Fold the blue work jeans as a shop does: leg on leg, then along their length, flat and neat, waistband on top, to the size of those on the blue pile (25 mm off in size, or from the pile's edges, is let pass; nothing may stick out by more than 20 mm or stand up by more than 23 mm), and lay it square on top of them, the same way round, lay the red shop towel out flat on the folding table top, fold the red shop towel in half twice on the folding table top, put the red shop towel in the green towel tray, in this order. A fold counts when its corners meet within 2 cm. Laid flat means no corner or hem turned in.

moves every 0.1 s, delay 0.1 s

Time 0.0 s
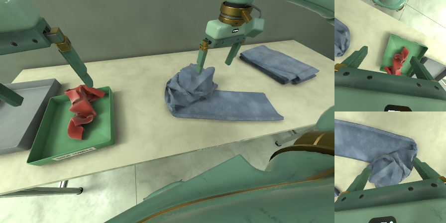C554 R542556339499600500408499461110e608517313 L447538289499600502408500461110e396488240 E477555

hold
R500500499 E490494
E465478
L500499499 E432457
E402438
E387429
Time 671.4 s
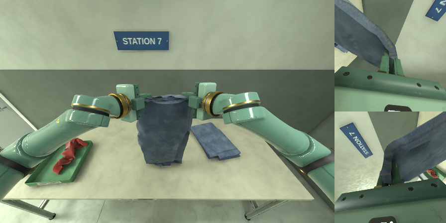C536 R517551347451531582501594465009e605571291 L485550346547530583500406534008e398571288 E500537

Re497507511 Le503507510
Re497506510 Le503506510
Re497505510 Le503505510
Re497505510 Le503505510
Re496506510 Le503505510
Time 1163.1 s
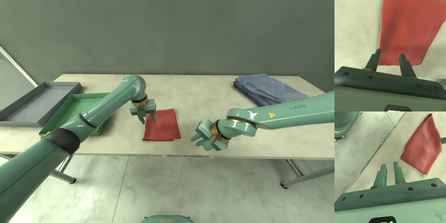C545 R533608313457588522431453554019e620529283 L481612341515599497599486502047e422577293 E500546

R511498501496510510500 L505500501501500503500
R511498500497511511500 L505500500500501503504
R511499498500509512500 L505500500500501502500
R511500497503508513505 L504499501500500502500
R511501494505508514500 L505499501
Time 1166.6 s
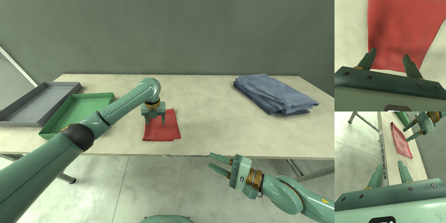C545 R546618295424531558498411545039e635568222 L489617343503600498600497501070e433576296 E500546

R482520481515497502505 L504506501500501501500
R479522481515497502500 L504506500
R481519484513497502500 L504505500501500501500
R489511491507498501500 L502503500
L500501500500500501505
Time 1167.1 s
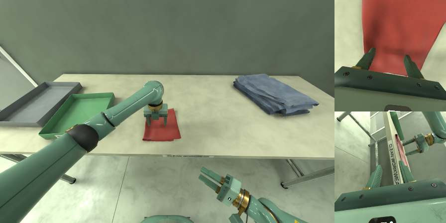C545 R536628286420512559501402520044e628581219 L491620343501600498600499500073e436577296 E500546

R500500499
L500499500500500500497
hold
hold
hold
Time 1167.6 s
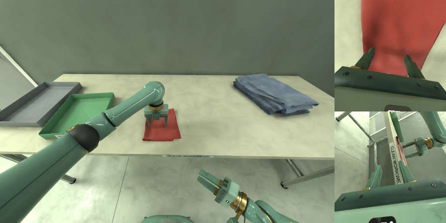C545 R536628286420512559500402520044e628581219 L491620343500600498600500500075e436577296 E500546

hold
hold
R500499500
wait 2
L500501499
L500502499
L499503499
L499503499
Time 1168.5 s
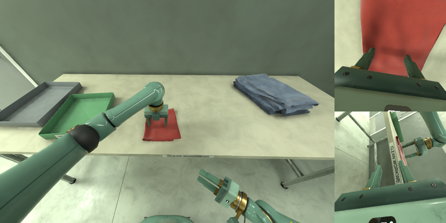C545 R536628286420512559500402520044e628581219 L491621343500600498600500500075e436577296 E500546

hold
hold
L500500500
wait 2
L500501500
L500503500
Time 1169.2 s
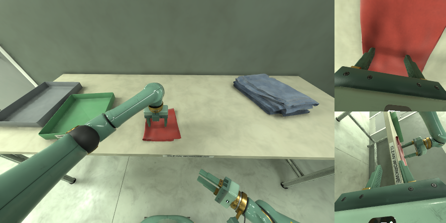C545 R536628286420512559500402520044e628581219 L491622343500600498600500500075e436578296 E500546

L501504500
L501504499
L500504499
L500504500
hold
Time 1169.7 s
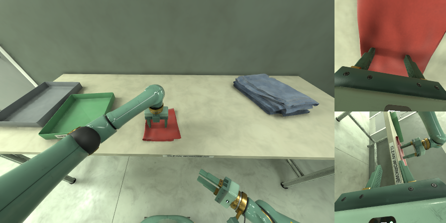C545 R536628286420512559500402520044e628581219 L491624343500600498600500500075e436579295 E500546

hold
hold
L499500495
L499501491500502500500
L500501489500503500500
L501500489500504500500
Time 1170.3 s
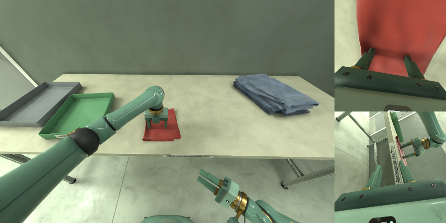C545 R536628286420512559500402520044e628581219 L491625341500600498600500499075e435580294 E500546

L501500488500504500500
L500500487500503500500
L500500486499503500500
L500500485499504500500
L499500484500504500500
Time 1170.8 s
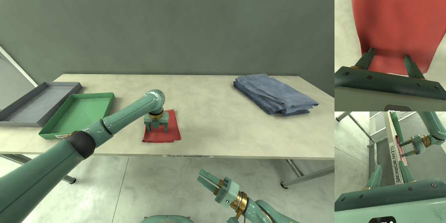C545 R536628286420512559500402520044e628581219 L491625334500600498600500492075e431582293 E500546

L499500484500503500500
L499500489
hold
hold
hold
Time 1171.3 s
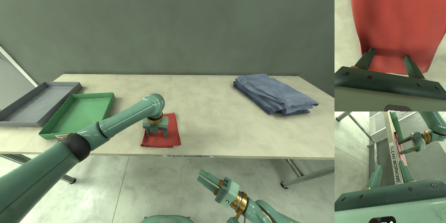C545 R536628286420512559500402520044e628581219 L491625329500600498599500489075e429582292 E500546

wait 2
L500501496500502500500
L500502492500503500500
L500501490500504500500
L501501490500505500500e498506497
L501501490500506500500
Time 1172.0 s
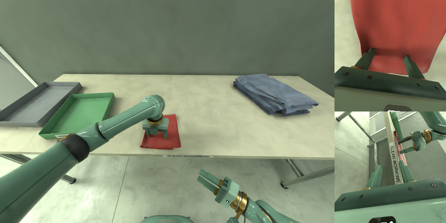C545 R536628286420512559500402520044e628581219 L491625326500600498599499484075e428584291 E500546

L500500490499505500500
L499501490499505500500
L499501490500505500500
L499501490500505500500
L499501489500505500500
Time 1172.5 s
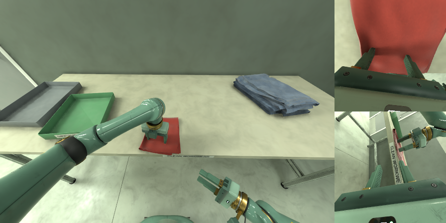C545 R536628286420512559500402520044e628581219 L491625321500600499597499475075e426584289 E500546

L499501488500506500500
L500501488499506500500
L500501489499505501500
L500500488500505500500
L500500487500505500500
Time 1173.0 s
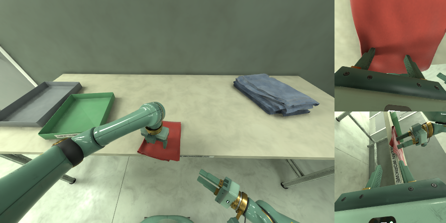C545 R536628286420512559500402520044e628581219 L491625315500600498594500465075e424585288 E500546

L500500487499505500500
L500500492
L500500497500501500500
hold
hold
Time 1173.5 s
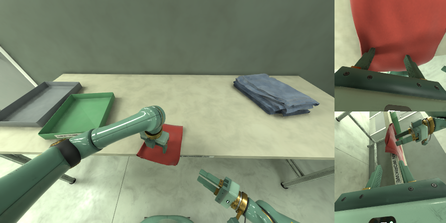C545 R536628286420512559500402520044e628581219 L491625311500600498592499460075e423585288 E500546

hold
hold
hold
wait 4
L499500503
L499500506500499500500
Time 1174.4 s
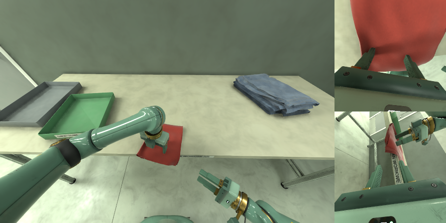C545 R536628286420512559500402520044e628581219 L491625311500600498592499460075e423585288 E500546

L499500508
L500500508500499500500e504502499
L500500508500499500500
L499500507500499500500
L499500507500499500500
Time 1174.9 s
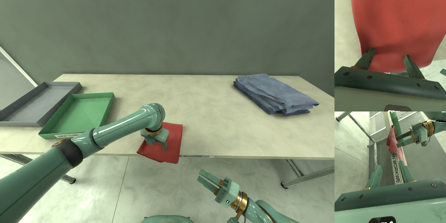C545 R536628286420512559500402520044e628581219 L490625315500600498592499462075e424585288 E500546

L499500507500499500500
L499500504
hold
hold
hold
L500501504501497500500
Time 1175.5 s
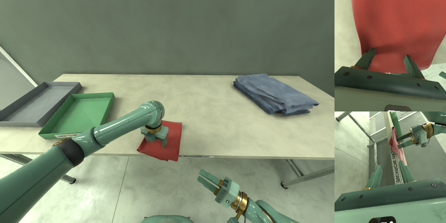C545 R536628286420512559500402520044e628581219 L490625317500600498593499463075e424585289 E500546

L500501508501494500500
L500501509500493500500
L500501509500493500500
L501501510500493500500
L501501510500493500500
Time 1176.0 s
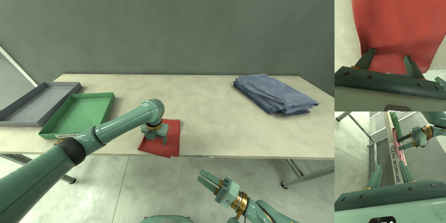C545 R536628286420512559500402520044e628581219 L490625322500600498596499472075e426584290 E500546

L501501509500493500500
L501501509500493500500
L500501509500493500500
L500501509500493500500
L500501509501493500500
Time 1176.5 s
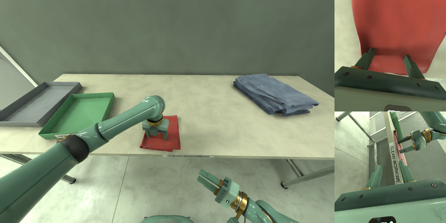C545 R536628286420512559500402520044e628581219 L491625327500600498599499485075e428583291 E500546

L501501509501494500500
L501501506500496500500
L500501502
hold
hold
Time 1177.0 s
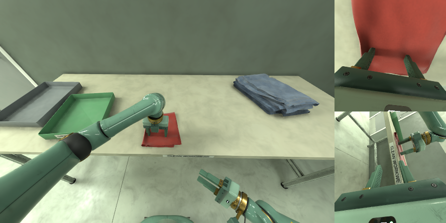C545 R536628286420512559500402520044e628581219 L491625330500600498600499492075e429582292 E500546

R498489503500496495493 L501493499
R495479507499491490486 L501485499501500500496
R494476509498489489500 L502485499502500500500
R494478509498490489493 L502490498503499500490e499499500
R494482510499490489500 L504493496505498499500
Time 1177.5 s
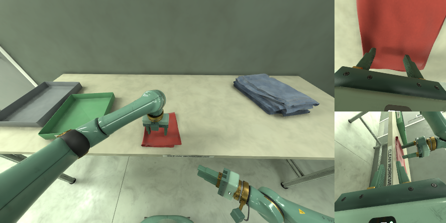C545 R534619289416526548483404521023e634573228 L492620329500600501600500493062e428580293 E500546

R494486511499490489495 L505494495507498498490
R495490512499490489500 L504496495507498498500
R496493512499492491500e502479538 L504497495506498498500
R496494513499492491494e499481535 L504497494506498498491
R495495515499491490500 L504497493506498498500
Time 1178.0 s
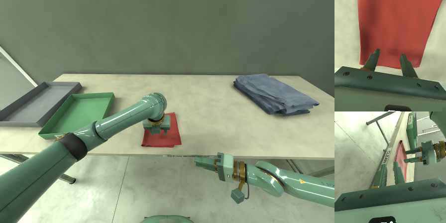C545 R531614296415542533462409518012e636561248 L494617327504599513600497496043e426582291 E500546

R495495519499491490496 L504496493507498498491
R495496522499490489500e491486534 L505497492507498498500
R495496524499490488494 L506497490508498498491
R494497525498489488500 L506498489508498498500
R493498526498490489500 L506498490508497498493
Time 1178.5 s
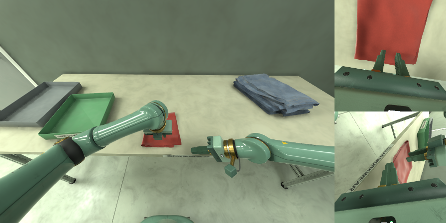C545 R528613308421559517442419512000e630555266 L497616322506596527600494499025e425585289 E500546

R493500526499491490500 L507499492508498498500
R493502525500492491500 L508500492508499498494
R492504525499494493500e480496528 L508502491508499498500
R491505525499495494500 L508503491508499498496
R491506526500495494500 L509505492508499498500
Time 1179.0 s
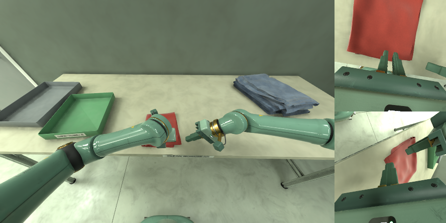C545 R524614321429571505430429504000e620553281 L501617318509591541599490501007e426589286 E500546

R491507526500495494500 L510506492508500498493
R490508525500496494500 L510506492509500498500
R490508525500496494500 L509506493509500498500
R494505516500497496500 L506504495
R498501506 L502502498502500499500
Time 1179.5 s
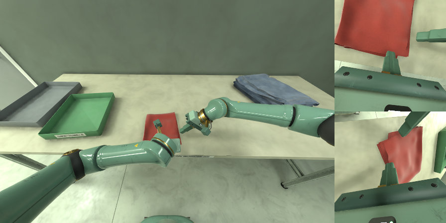C545 R519618334436577499423436499000e608554292 L506620315511584553599487500000e428594282 E500546

hold
hold
R498502500 L499501500
R495504500 L500502501
R494504500 L500503501
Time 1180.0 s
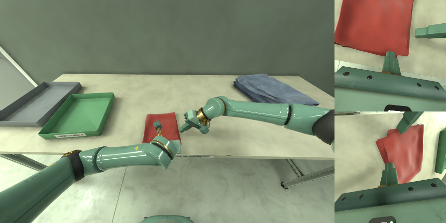C545 R518619334436577499423436498000e607554292 L506621315511584554599486500000e428594282 E500546

R495504500500501500500 L500502501499500500500
R496504500 L500502500
R496504500 L500502500
hold
hold
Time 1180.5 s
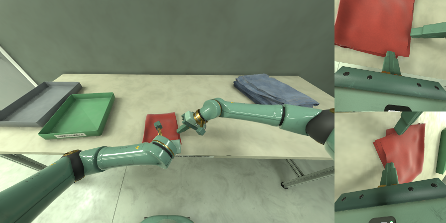C545 R516621334436577500423436499000e605556293 L506622315511584553599486500000e428594282 E500546

hold
R499501500 L501500500
R499503500 L501502500
R499504500 L500503500
R500504499 L499503500
R500504499 L499503500
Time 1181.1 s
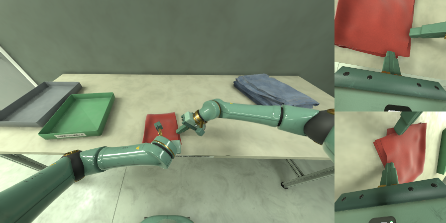C545 R515622334436577500423436499000e605557293 L506623315511584553599486500000e427594282 E500546

R501504499 L500503500
R501504499 L500503499
R501505499 L500503499
hold
L500503500
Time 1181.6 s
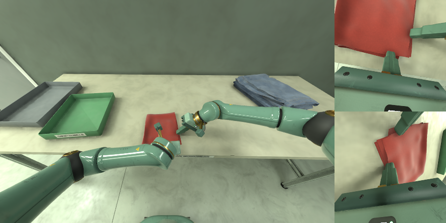C545 R516623335436577500423436499000e605557293 L506624316511584553599486500000e427594282 E500546

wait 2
L502503500
L503503501
L504503501
L504503500
L504503500
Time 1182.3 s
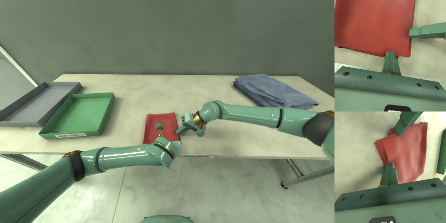C545 R516623335436577500423436499000e605557293 L507624316511584553599487500000e429594282 E500546

L505503500
L505503501
L505503501
L505503501
L504502501
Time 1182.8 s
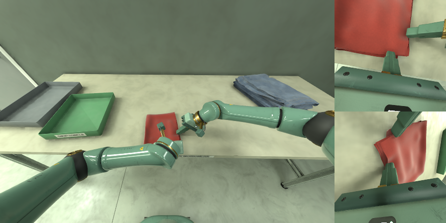C545 R516623335436577500423436499000e605557293 L509624316511584553599487500000e431594283 E500546

L503502501
hold
L501502500
hold
R501504499 L500501500
R501499499 L500496499
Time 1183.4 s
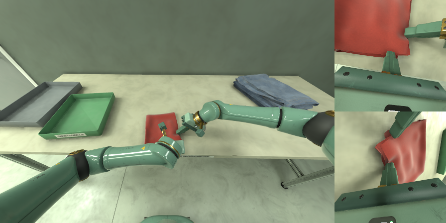C545 R516623334436577500423436499000e605557293 L510624316511584553599487500000e431594283 E500546

R502494500 L499491497498500499500
R502491500 L499491497494502495500
R502489499 L500495497490504492500
R503491495 L500498497488504491500
R505492492 L500499497488504491500
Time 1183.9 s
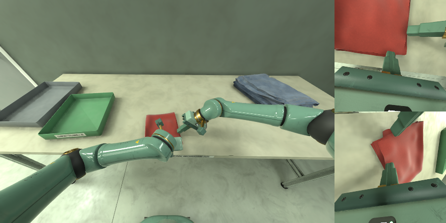C545 R517619334436577500423436499000e607555292 L510621315522588542597477498000e427592283 E500546

R505494489 L499498497488505490500
R505495489 L497498498488505490500
R503497489 L496498497488504490500
R502499489 L496499497488504491500e486501493
R501500488 L495498497488505491500
